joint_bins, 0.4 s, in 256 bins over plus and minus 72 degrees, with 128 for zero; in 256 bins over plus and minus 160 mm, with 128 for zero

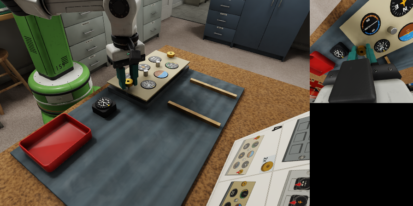R joints 86 61 -94 110 62 -96 -128, 731 -278 72, 0 0 -100, 47 88 0, 29. Torso joints 476. Camera 1037 -670 421, -35 66 -66, 87 50 4

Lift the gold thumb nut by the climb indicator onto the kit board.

128 128 129 128 128 128 128 0 128
